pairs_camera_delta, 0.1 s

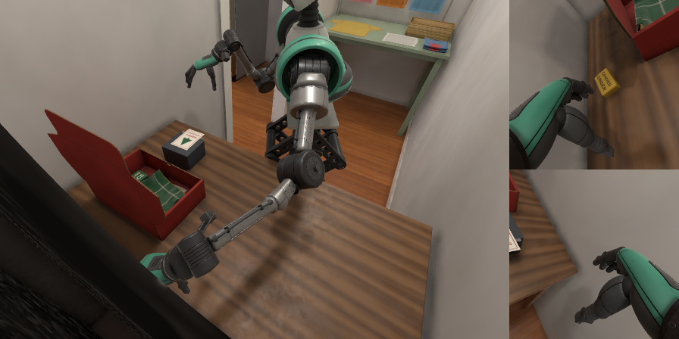R -224 -355 1076, -18 70 69, -98 -8 -17, 90, tips 15 -6 125, 21 99 126, 3 99 125, -12 100 121, -28 100 105. L -215 266 593, -9 76 64, 97 20 -11, 96, tips 15 10 124, 21 -104 124, 3 -105 126, -12 -105 122, -28 -103 103. Base. Camera 694, 4 -71 -70

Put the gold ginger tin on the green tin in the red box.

R: position x=+0 y=+0 z=+0 grip=-1 thumb thumb_x=+0 thumb_y=-1 thumb_z=+0 index index_x=+0 index_y=-1 index_z=+0 middle middle_x=+0 middle_y=+0 middle_z=+0 ring ring_x=+0 ring_y=+0 ring_z=+0 little little_x=+0 little_y=+1 little_z=+0 | L: position x=-21 y=-6 z=+8 rotation rx=-0.2 ry=-0.2 rz=+0.2 thumb thumb_x=+0 thumb_y=+0 thumb_z=+0 index index_x=+0 index_y=+0 index_z=+0 middle middle_x=+0 middle_y=+0 middle_z=+0 ring ring_x=+0 ring_y=+0 ring_z=+0 little little_x=+0 little_y=+0 little_z=+0 | base forward=+0 left=+0 turn_left=+0.0
